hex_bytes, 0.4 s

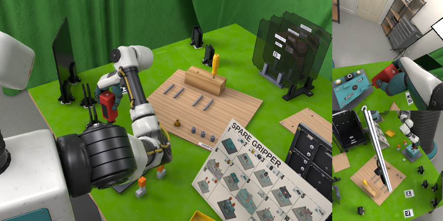R -171 816 970, 0 100 0, -98 0 21, 31, tips 33 26 122, 19 75 126, 4 69 125, -12 61 120, -28 67 109. Base. Camera 1088, 2 66 75, 100 -3 0

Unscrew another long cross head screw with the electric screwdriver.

7FE8047CA800800800D59800800800800800800800800800800800800800800800800800800
